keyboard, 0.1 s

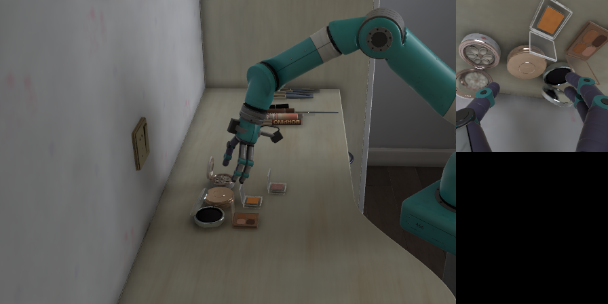R -17 664 1184, -37 91 -17, 32 -5 -95, 76, tips 0 -45 122, 10 45 123, -10 45 123. Camera 750, -2 46 89, 100 4 0

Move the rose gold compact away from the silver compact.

> a7 f11 s2 x1
